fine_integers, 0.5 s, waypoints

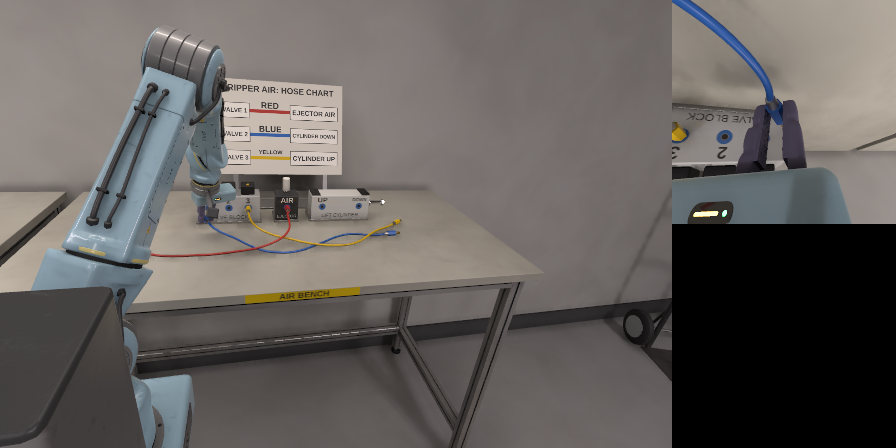R 596 -101 65, 23 13 -96, -46 89 1, 14. Base. Camera -322 -207 472, 88 -25 -42, -23 -97 8
59616,-10134,6459,-6865,27959,1052,1434,0,0,0

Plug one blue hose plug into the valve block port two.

62745,-13753,5963,-309,28752,164,0,2,-3,0
